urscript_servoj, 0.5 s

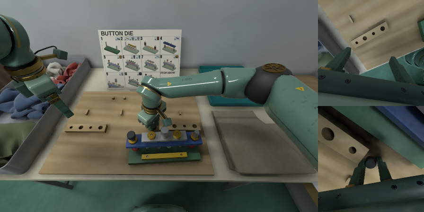R joints 94 7 -102 90 -124 92 7, 453 23 30, 0 0 -100, -76 65 0, 28. L joints 89 66 -66 119 141 -132 -122, 431 312 194, 0 0 -100, -67 -74 0, 90. Torso joints 268. Base. Head 0 50. Camera 172 0 499, 64 0 -77, 0 -100 0
servoj([1.6454, 0.1250, -1.7870, 1.5710, -2.1576, 1.6013, 0.1293]) # right
rq_move(190) # right
servoj([1.5610, 1.1485, -1.1502, 2.0741, 2.4577, -2.2952, -2.1216]) # left
rq_move(46) # left
set_torso([0.268])
set_base([0.000, 0.000, 0.0000])
set_head([-0.0019, 0.8742])

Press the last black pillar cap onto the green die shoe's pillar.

servoj([1.6762, 0.1309, -1.7730, 1.5900, -2.1389, 1.6256, 0.1247]) # right
rq_move(255) # right
set_head([-0.0030, 0.8742])
